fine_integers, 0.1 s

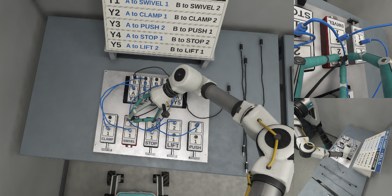R 486 0 58, -37 66 -66, 58 71 38, 19, tips 0 -15 199, 15 8 200, -14 8 200. Base. Camera 310 -67 1083, 24 1 -97, 2 -100 -1
48564,7,5808,-6254,-23451,-7897,1940,0,-1517,19909,1481,848,19987,-1380,821,19958,0,0,0

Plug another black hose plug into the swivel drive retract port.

48440,-6,5648,-6234,-23452,-7879,2219,0,-1892,20008,1451,851,20004,-1395,743,19956,-1,1,-1
